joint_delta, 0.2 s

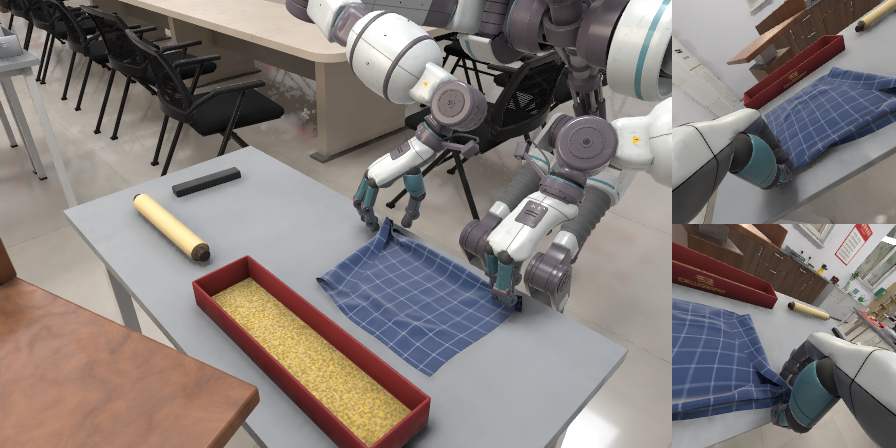R joints 139 23 -111 118 66 -96 134, 666 -7 809, 0 -1 -100, 79 -62 1, 43, tips 22 26 153, 30 90 155, 6 89 154. L joints -41 113 67 128 51 -63 72, 677 261 807, 0 0 -100, -100 0 0, 0, tips 19 -49 154, 29 -63 155, 5 -60 154. Torso joints 281. Base. Camera 1303 580 1363, -54 -64 -55, -76 65 -2

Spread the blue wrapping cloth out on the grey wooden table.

R509498498505499491502499t500500500i500500499m500500500 L492500502499496501501500t506468487i499521490m501508496 T504 B500500500
